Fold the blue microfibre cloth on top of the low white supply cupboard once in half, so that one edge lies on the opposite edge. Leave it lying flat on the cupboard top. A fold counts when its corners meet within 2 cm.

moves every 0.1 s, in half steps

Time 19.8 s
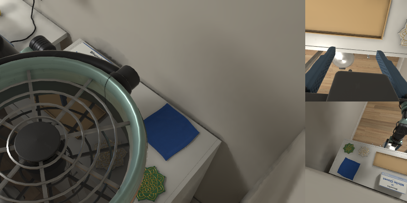C556 R433765424500600500578500437080e385707366

R500500500500500500460
R512496498500500500460
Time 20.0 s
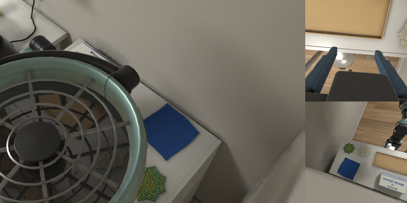C556 R433765424500600500578500437066e385707366

R534488495502500499462
R557480491502502499500
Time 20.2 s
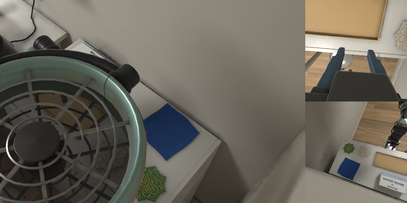C556 R438763423500600501578500437037e387707367

R577472490503502498500
R591468486503502496500
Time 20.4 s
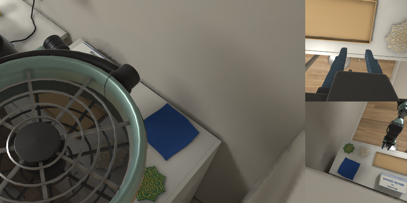C556 R447760422501600502577500436035e391707369

R597466485503502496500
R599466484503502496500e551484534
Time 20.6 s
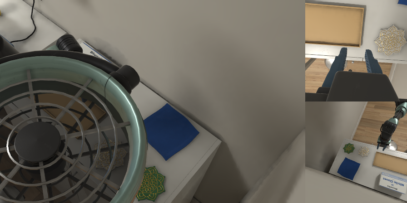C556 R458756420503600503577500436035e396706373

R599466484503504496500e553480534
R600468486504504495500e559482532
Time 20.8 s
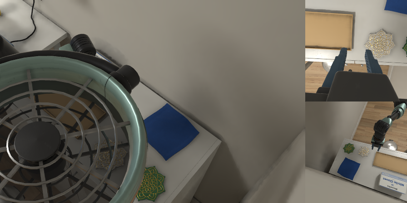C556 R469752418504600504575500434035e402704376

R600468486504502495500
R600468486504502495500
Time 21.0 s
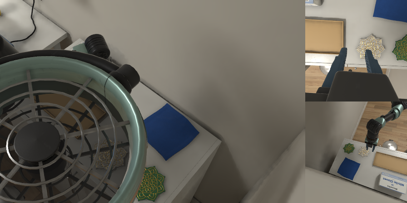C556 R480749417505600505575500434035e409702380

R601470485504502495500
R601470485504502495500
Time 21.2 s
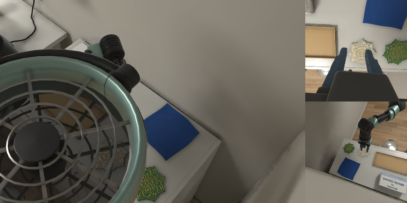C556 R491745415506600507575500433035e418700382

R601472485504504495500
R601474485504504495500e575466511
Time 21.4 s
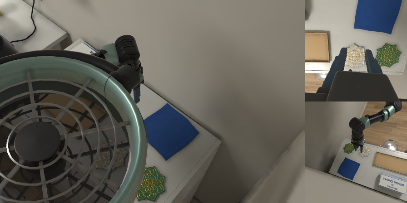C556 R503742413508599508573500432035e426697383

R601474485506504494500e575464507
R601474485506504494500e577464499
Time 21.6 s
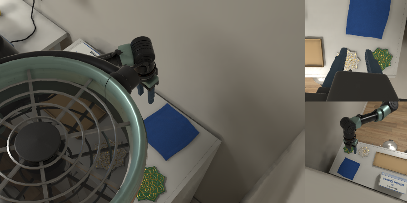C556 R514739411510599510572500431035e435692384

R603476484506504494500
R604478486506504494500
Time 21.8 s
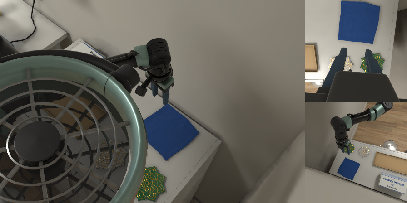C556 R526737409511599511571500430035e444688383

R604482486506504494500
R600486486508504493500
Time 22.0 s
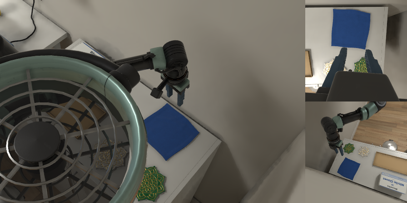C556 R537735408513598513570500429035e454684380

R591490486508504493500
R573492492506504494500
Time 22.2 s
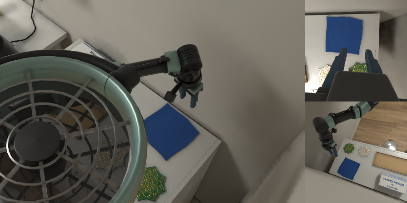C556 R547734406516598515569500428035e463680376

R552496494504502495500
R529500498503502496500
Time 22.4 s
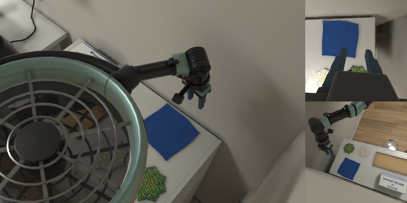C556 R551734405517597516569500428035e469677372

R512500500
hold
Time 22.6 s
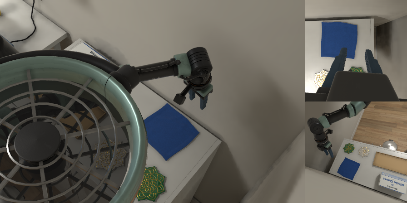C556 R552734405518597517569500427035e470676371

hold
hold
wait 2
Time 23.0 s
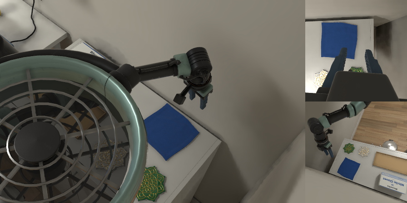C556 R552734405518597517569500427035e470676371

R500506500e499502503
R500514500e499510503
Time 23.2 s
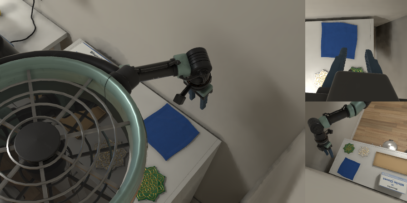C556 R552734405518597517569500427035e470677371

R498520501e498520501
R500528500e500528500
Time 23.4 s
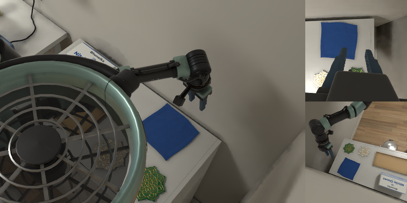C556 R552736406518597517569500427035e469679372

R500536500e500536500
R500544500e500542500
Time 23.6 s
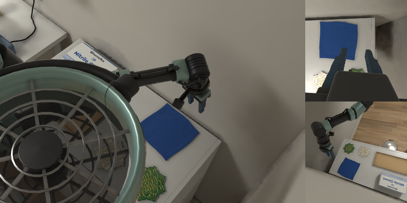C556 R552741406518597517569500427035e469683372

R500550500e501544497
R500542500e501538497
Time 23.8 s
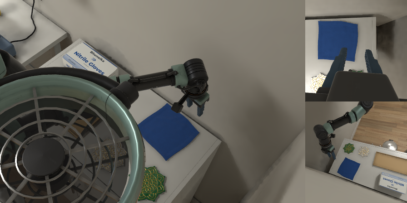C556 R552746406518597517569500427035e469688371

R502534499e500534500
R500536500e501536502
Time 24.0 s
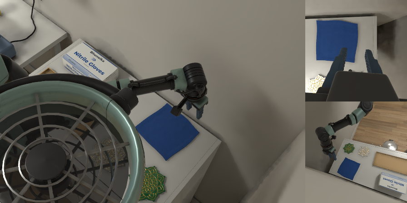C556 R552750406518597517569500427035e470691371

R500536500e498538501
R500536500e500538500
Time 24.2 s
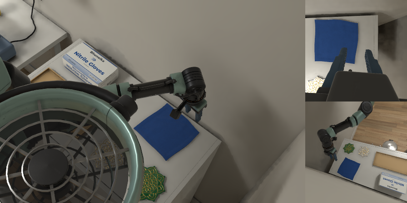C556 R552754406518597517569500427035e469696371

R500536500e500536500
R500538500e500536500
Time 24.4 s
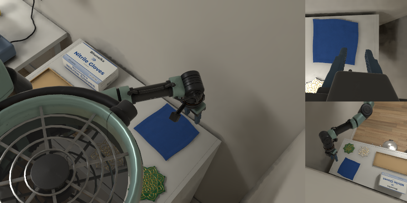C556 R552758406518597517569500427035e469700371

R500536500e500538500
R500536500e500538500
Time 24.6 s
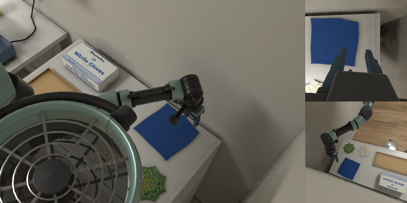C556 R552763406518597517569500427035e469704371

R500536500e500536500
R500538500e500536500
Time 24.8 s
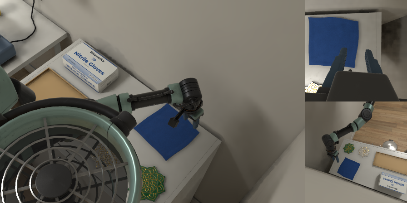C556 R552767406518597517569500427035e469708371

R500538500e500536500
R500534500e500534500
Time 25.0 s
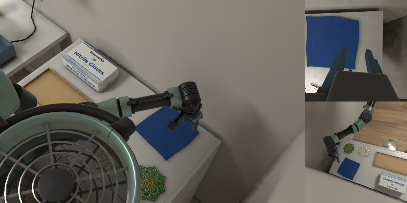C556 R552771406518597517569500427035e469712371

R500534500e500534500
R502532499e500534500
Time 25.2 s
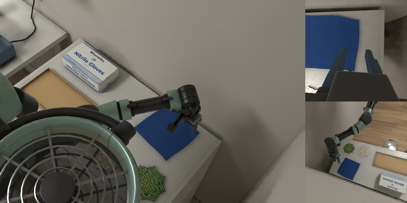C556 R552775406518597517569500427035e469716371

R500536500e500538500
R500538500e500538500
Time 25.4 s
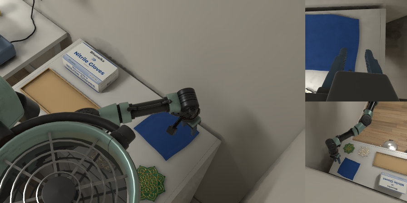C556 R552779406518597517569500427035e469720371

R500538500e500538500
R500538500e500538500
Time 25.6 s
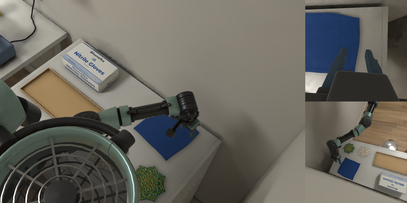C556 R552783406518597517569500427035e469724371

R500538500e500538500
R500538500e500538500
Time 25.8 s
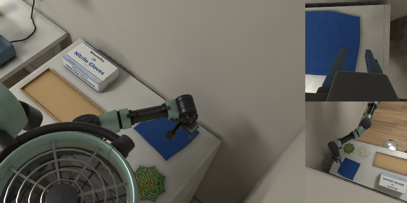C556 R552787406518597517569500427035e469729371

R500538500e500538500
R500536500e500536500
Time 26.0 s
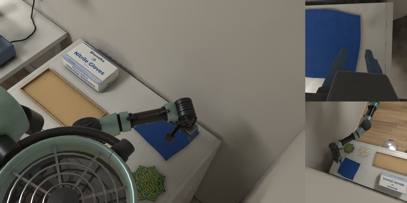C556 R552791406518597517569500427035e469733371

R500536500e500536500
R500536500e500536500
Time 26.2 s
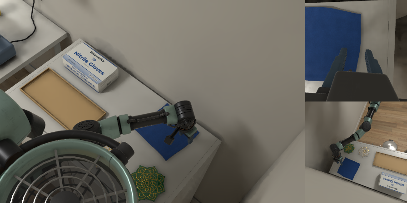C556 R552795406518597517569500427035e469737371

R500536500e500536500
R500534500e500536500
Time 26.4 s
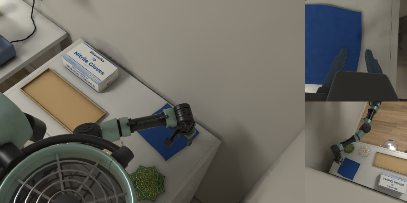C556 R552799406518597517569500427035e469741371

R500532500e501534502
R500526500e499532503
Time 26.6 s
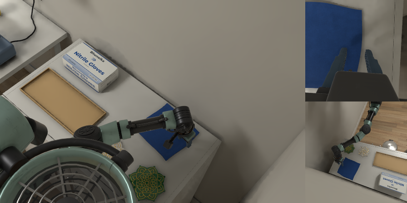C556 R552803406518597517569500427035e469745371

R500518500e499526503
R500510500
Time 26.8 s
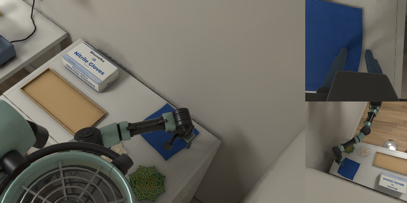C556 R552805406518597517569500427035e469748372

hold
hold
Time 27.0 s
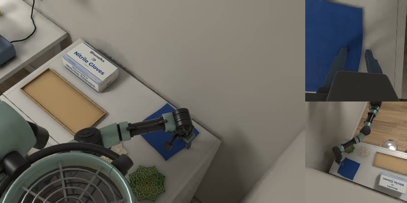C556 R552805406518597517569500427035e469748372

hold
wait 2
R499502498
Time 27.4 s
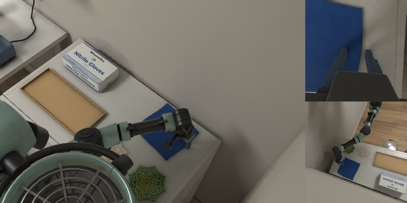C556 R552806406518597517569500427035e469748372

R499504494500498500500
R497506490
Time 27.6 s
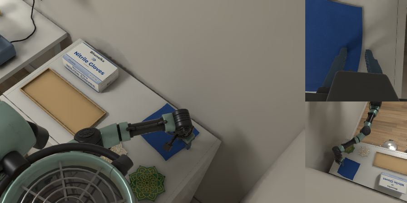C556 R552806405518597517569500428035e469748372

R497506490
R498508497
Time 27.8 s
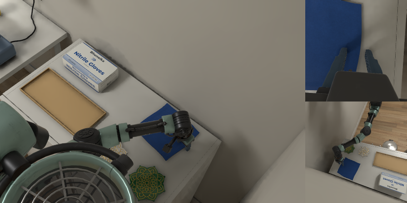C556 R552807404518597517569500428035e468750372

R500510500
R500512500
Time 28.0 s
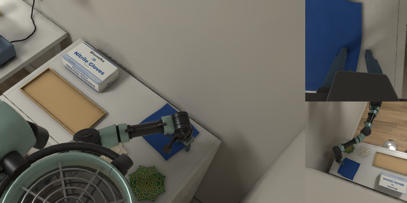C556 R552807404518597517569500428035e468750372

R500514500
R500502500
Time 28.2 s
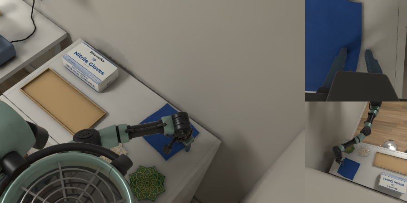C556 R552808404518597517569500428035e468750372

hold
hold
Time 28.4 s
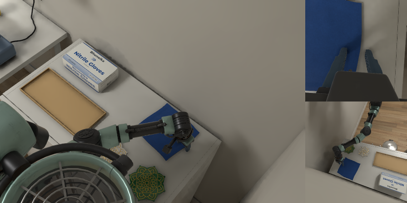C556 R552807404517597517569500428035e468750372

hold
R500502500
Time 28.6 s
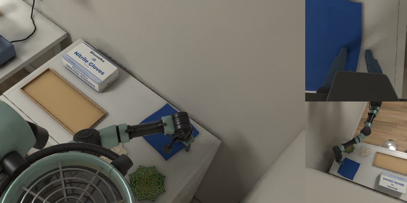C556 R552807404517597517569500428035e468750372

hold
hold
R500504500
hold
R500506500
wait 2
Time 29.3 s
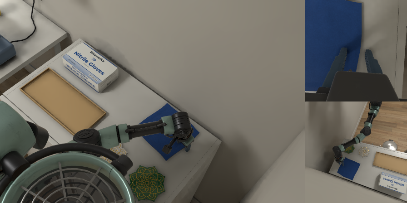C556 R552807404518597517569500428035e468750372

R500506500500500500493
hold
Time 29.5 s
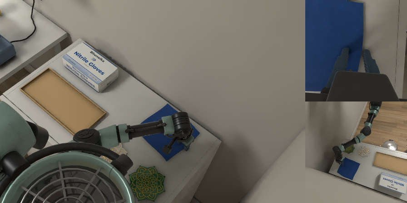C556 R552807404518597517569500428028e468750372

R500506500498500501493
hold
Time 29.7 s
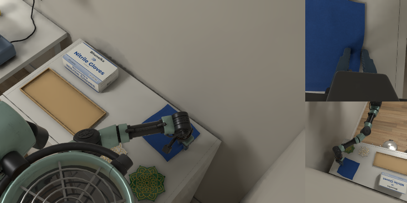C556 R551807404517597517569501428022e469750372

R501506497500500500493
hold
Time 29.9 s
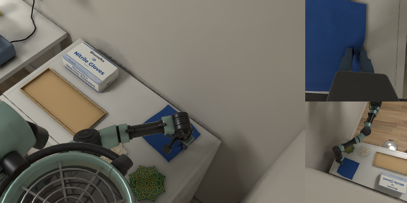C556 R552807404517597518569501428015e469750372

R502508499499500498494
hold
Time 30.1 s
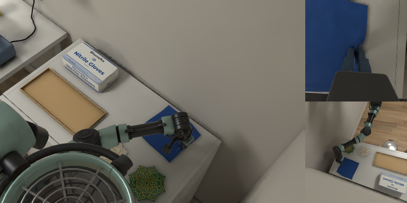C556 R552807404518597518569500428008e468750372

R502508499498500501497
hold
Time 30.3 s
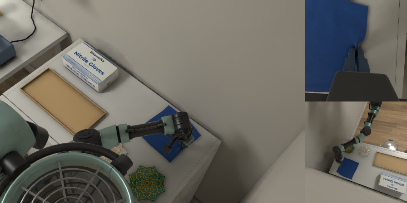C556 R552807404517597517569500428004e469750372

hold
hold
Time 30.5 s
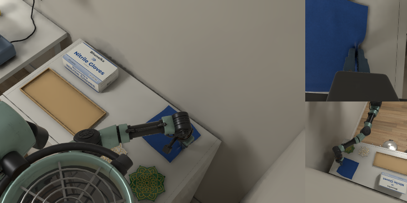C556 R552807404517597517569500428004e469750372

R500508500500500500497
hold
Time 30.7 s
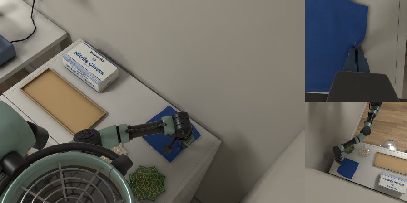C556 R552807404517597518569501428004e469750372

hold
R497488502496500497500
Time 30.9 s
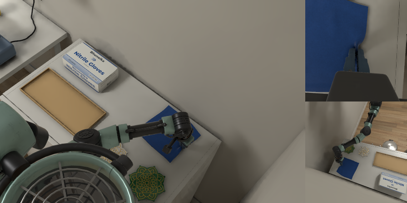C556 R552807404517597517569500428004e469750372

R490466508492500493500
R481448520490500490500
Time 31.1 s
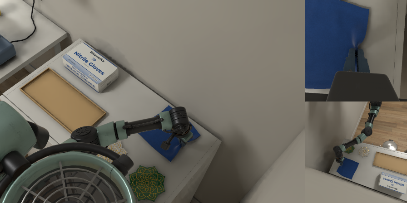C556 R550803405521597514569496428004e466750374

R471442530489500488500
R462450539486500487500
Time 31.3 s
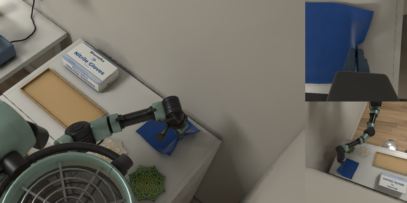C556 R546796409525596510569489428004e462749377

R454464546486500487500
R449478549486500487500
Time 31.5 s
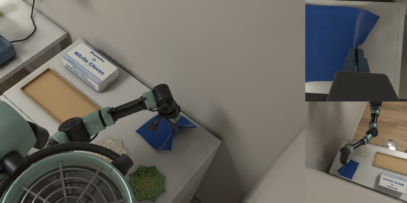C556 R541793415530595505568482429004e457749381

R446492551486500487500
R447510552485500485500
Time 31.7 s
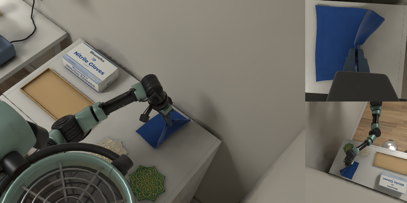C556 R535793420535594499567475430004e451751384

R450524550485500485500e456514515
R455536543486500487500
